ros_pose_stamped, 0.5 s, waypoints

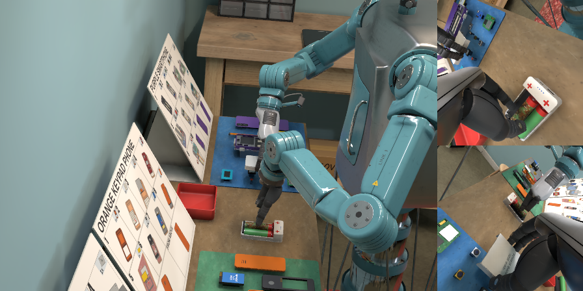R 331 -80 70, 14 -1 -99, 5 100 0, 53, tips 15 12 124, 21 81 125, 4 81 125. L 343 148 43, 28 27 -92, 7 95 30, 10, tips 15 -29 125, 15 -65 125, 6 -43 74. Base. Camera 478 1565 961, -2 -89 -46, -100 -2 6
right_pose: {position: {x: 0.3309, y: -0.0796, z: 0.0704}, orientation: {x: 0.027, y: 0.997, z: -0.002, w: 0.069}}
right_gripper: {position: 0.0533}
right_thumb: {thumb_x: 0.0149, thumb_y: 0.0124, thumb_z: 0.1243}
right_index: {index_x: 0.0206, index_y: 0.0806, index_z: 0.1252}
right_middle: {middle_x: 0.0036, middle_y: 0.0809, middle_z: 0.1250}
left_pose: {position: {x: 0.3434, y: 0.1481, z: 0.0429}, orientation: {x: 0.057, y: 0.979, z: 0.144, w: 0.135}}
left_gripper: {position: 0.0104}
left_thumb: {thumb_x: 0.0151, thumb_y: -0.0286, thumb_z: 0.1249}
left_index: {index_x: 0.0150, index_y: -0.0648, index_z: 0.1251}
left_middle: {middle_x: 0.0064, middle_y: -0.0432, middle_z: 0.0740}
base: {forward: 0.0000, left: 0.0000, turn_left: 0.000}

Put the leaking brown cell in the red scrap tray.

right_pose: {position: {x: 0.3310, y: -0.0798, z: 0.0704}, orientation: {x: 0.027, y: 0.997, z: -0.002, w: 0.068}}
right_gripper: {position: 0.0388}
right_thumb: {thumb_x: 0.0189, thumb_y: 0.0555, thumb_z: 0.1112}
right_index: {index_x: 0.0202, index_y: 0.0518, index_z: 0.1183}
right_middle: {middle_x: 0.0041, middle_y: 0.0650, middle_z: 0.1211}
left_pose: {position: {x: 0.3423, y: 0.1445, z: 0.0255}, orientation: {x: 0.059, y: 0.976, z: 0.159, w: 0.135}}
left_thumb: {thumb_x: 0.0152, thumb_y: -0.0286, thumb_z: 0.1250}
left_index: {index_x: 0.0147, index_y: -0.0650, index_z: 0.1251}
left_middle: {middle_x: 0.0063, middle_y: -0.0433, middle_z: 0.0735}
base: {forward: 0.0000, left: 0.0001, turn_left: 0.000}
